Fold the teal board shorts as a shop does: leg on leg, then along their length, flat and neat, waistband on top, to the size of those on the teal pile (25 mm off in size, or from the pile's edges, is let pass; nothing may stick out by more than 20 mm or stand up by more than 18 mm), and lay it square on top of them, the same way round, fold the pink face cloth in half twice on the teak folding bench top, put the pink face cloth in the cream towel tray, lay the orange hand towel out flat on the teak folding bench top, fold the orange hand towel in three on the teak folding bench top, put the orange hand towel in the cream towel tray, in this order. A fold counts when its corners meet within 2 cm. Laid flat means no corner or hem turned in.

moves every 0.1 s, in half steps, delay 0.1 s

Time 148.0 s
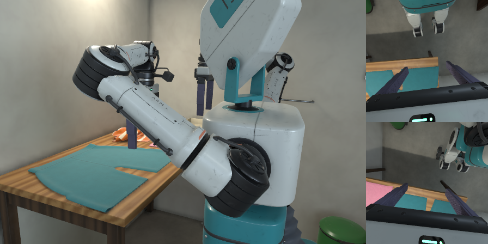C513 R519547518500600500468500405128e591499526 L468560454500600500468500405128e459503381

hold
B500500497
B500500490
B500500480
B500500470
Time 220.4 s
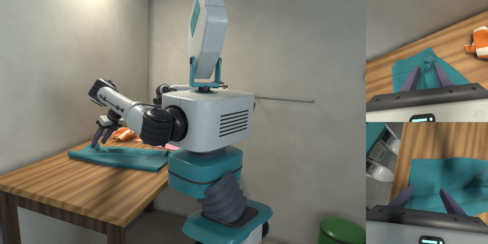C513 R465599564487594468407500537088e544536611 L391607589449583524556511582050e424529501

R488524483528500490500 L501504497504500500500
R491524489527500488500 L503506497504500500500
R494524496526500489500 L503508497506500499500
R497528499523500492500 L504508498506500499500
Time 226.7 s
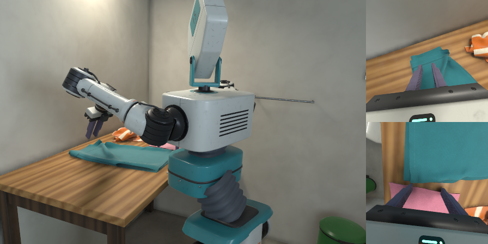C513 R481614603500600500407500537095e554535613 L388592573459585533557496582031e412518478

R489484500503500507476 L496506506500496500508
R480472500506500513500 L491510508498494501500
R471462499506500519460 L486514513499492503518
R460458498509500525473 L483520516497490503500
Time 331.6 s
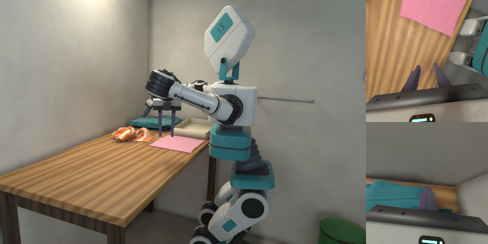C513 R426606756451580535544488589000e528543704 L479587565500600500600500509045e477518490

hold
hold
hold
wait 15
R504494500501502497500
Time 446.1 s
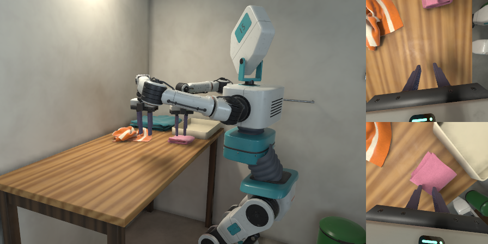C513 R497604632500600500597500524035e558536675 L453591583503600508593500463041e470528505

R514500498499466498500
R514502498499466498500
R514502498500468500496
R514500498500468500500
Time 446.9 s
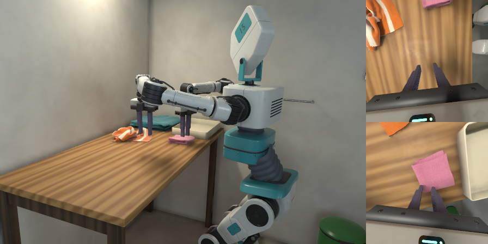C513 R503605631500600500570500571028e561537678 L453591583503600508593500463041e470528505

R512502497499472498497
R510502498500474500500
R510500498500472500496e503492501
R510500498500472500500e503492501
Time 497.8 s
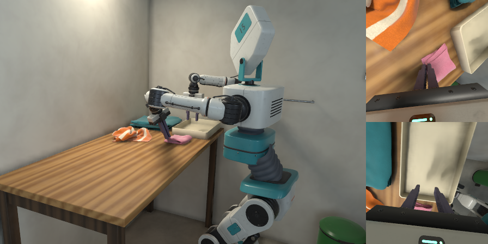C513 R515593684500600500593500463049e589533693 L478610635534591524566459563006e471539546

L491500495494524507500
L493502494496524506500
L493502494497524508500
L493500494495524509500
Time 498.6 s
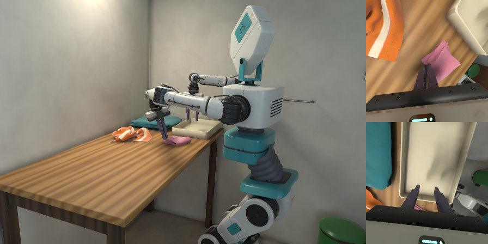C513 R515593684500600500593500463049e589533693 L475610632529596506589471536006e476538556

L497500493495526509500
L497500493499524507500
L497500493501524506500
L498500495501526506500
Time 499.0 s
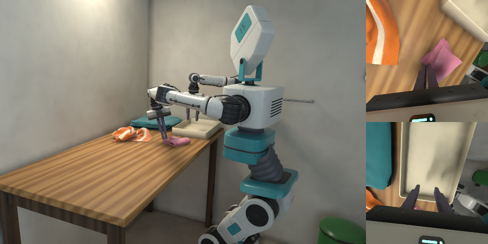C513 R515593684500600500593500463049e589533693 L474610631524597498595477518006e478538560

L496498495500526504500
L496500495500524504500
L497500493501524506500
L497500493501526506500
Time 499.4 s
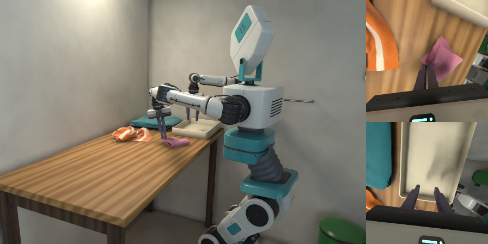C513 R515593684500600500593500463049e589533693 L473610630520598495598480502006e479537561

L495500493500526504500
L496500495500524504500
L498500495501524506500
L497500493501524506500
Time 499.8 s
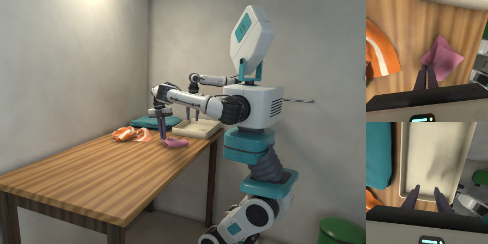C513 R515593684500600500593500463049e589533693 L472610628514599491597485480006e479536561

L495500493501524506500
L498500495500520504500
L498500496499516503500
L497500499501512502500
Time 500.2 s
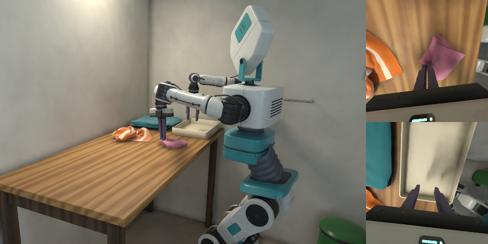C513 R515593684500600500593500463049e589533693 L472610627508599490593489464006e479535560

L499500498501506502500
hold
L500500500
hold
L500500500500502500500
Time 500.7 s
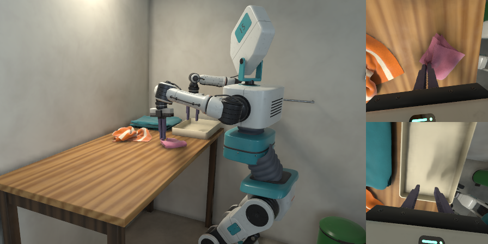C513 R515593684500600500593500463049e589533693 L472610627507599490591490460006e478534560

L500500500
hold
hold
L502498499502498499500
L501492497504498498500e495490489
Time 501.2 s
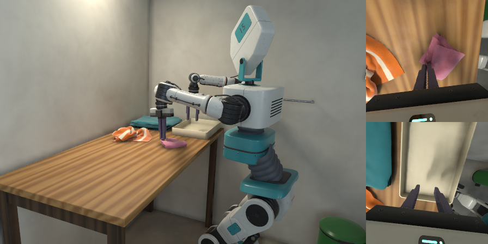C513 R515593684500600500593500463049e589533693 L472609627507599490591490460006e478534560

L500486496510496498500e487484475
L499482494514494496500
L500476491518492496500
L502472488520490496500
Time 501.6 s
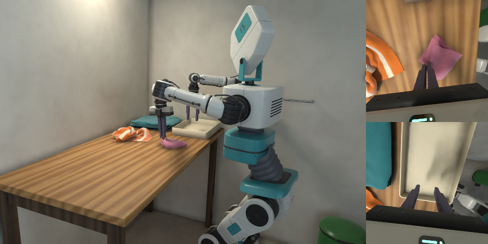C513 R515593684500600500593500463049e589533693 L472606626509600499592491463006e476532554

L503470486522490495500
L502470484524490494500
L501472482523490492500
L503474481521490493500
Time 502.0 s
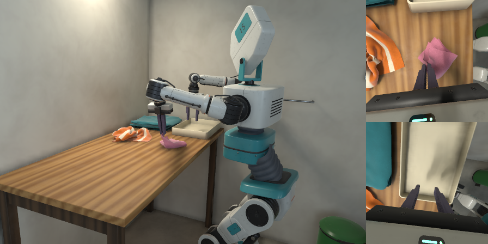C513 R515593684500600500593500463049e589533693 L472600623511598514595494468006e471529538

L502476480522490495500
L501478478522490495500
L500480476522492495500
L501482473521494498500
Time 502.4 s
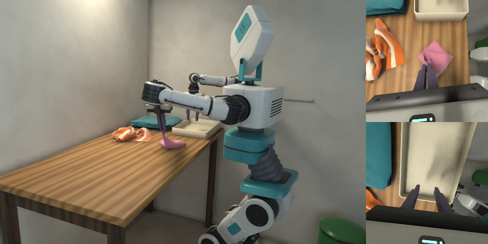C513 R515593684500600500593500463049e589533693 L472595618513594532597495475006e468530522

L502480471521492498500
L503480468520492496500
L503482466520494496500
L503484466520492496500
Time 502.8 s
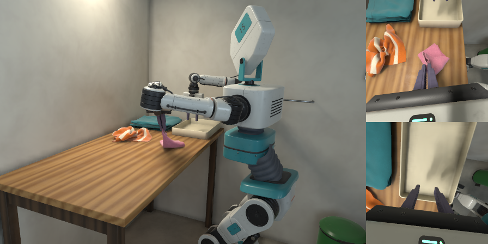C513 R515593684500600500593500463049e589533693 L473590611513586550598497480006e469533504

L502486464521492498500
L502488464521494498500
L500490465520494496500
L500494465520494496500
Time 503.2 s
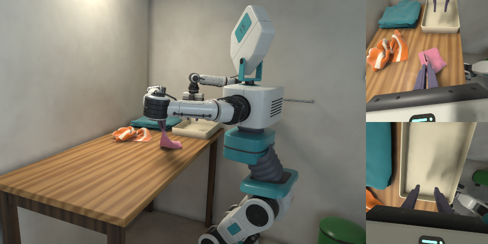C513 R515593684500600500593500463049e589533693 L473587603511576563599498486006e475538487

L498498466519494498500
L498502466517494499500
L498506466517496499500
L496510465517496499500
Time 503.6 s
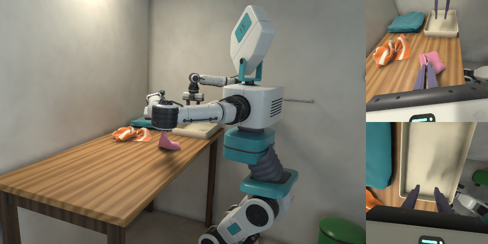C513 R515593684500600500593500463049e589533693 L473586596509568573599498490006e483542473

L496512465517496499500
L497512464517496499500
L497514464517496499500
L496516467518496501500
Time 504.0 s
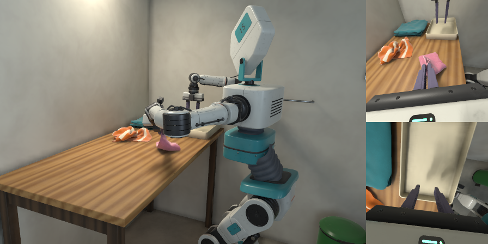C513 R515593684500600500593500463049e589533693 L472589587506556583600499493006e493545462

L496516467520496500500
L495516467517496499500
L495518467515498500500
L495518469513500501500
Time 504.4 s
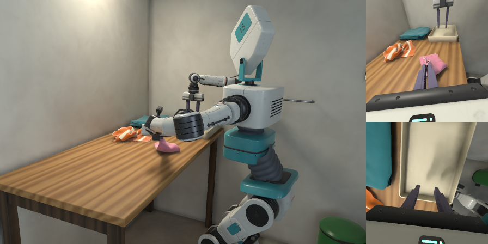C513 R515593684500600500593500463049e589533693 L471593580504544590600499496006e502546455

L496520471513498501500e523510488
Re502496499 L498520475511500500500e520512491
L497518477511502500500
L496514482509500500500
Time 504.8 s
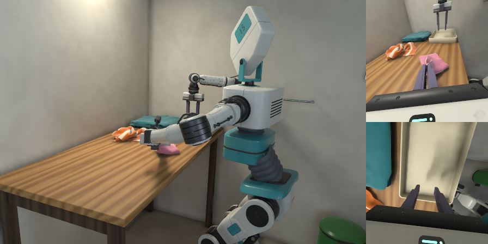C513 R515593684500600500593500463049e589533693 L470597573503535594600500496006e508548452

L499514487504500500500
L499508494503500501500
hold
hold
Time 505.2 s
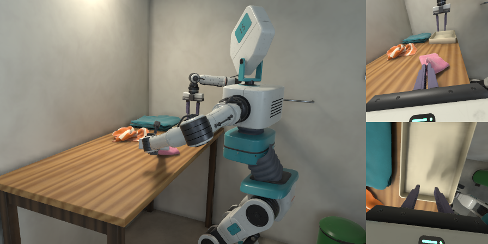C513 R515593684500600500593500463049e589533693 L470599571504531595600500496006e509548452

hold
L500498500498502501500
L503494501497504503500
L505490502494506507500
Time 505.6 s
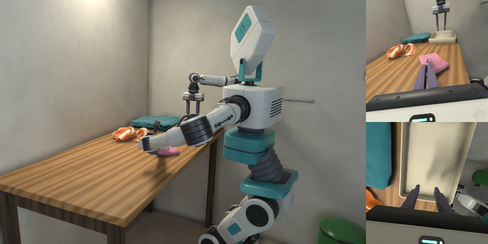C513 R515593684500600500593500463049e589533693 L470599571504532595600501495006e509548452

L508486503491510510500
L509482507489514514500
L513478510486516517500
L512478508484516518500
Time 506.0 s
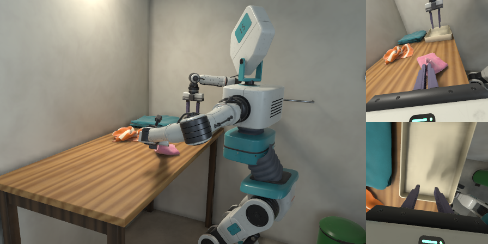C513 R515593684500600500593500463049e589533693 L472596572509540591599509486006e508547452

L514478507484518518500
L514478507485518520500
L512480508485518520500
L512482508484518518500
